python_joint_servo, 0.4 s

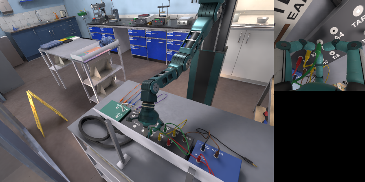R joints 7 51 44 19 -58 154, 696 -39 903, 1 5 -100, -97 -26 -2, 22, tips 0 -20 137, 16 9 136, -17 10 136. Torso joints 697. Base. Camera 1043 224 1503, -59 -54 -60, -59 79 -12
arm.servo_j([0.125, 0.889, 0.771, 0.336, -1.017, 2.687])
arm.gripper.move(0.022)
arm.move_thumb(0.000, -0.020, 0.137)
arm.move_index(0.016, 0.009, 0.136)
arm.move_middle(-0.017, 0.010, 0.136)
torso.move(0.697)
base.move(0.000, 0.000, 0.000)

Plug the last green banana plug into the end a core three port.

arm.servo_j([0.122, 0.888, 0.772, 0.334, -1.016, 2.692])
arm.gripper.move(0.012)
arm.move_thumb(0.000, -0.014, 0.136)
arm.move_index(0.012, 0.007, 0.136)
arm.move_middle(-0.013, 0.007, 0.137)
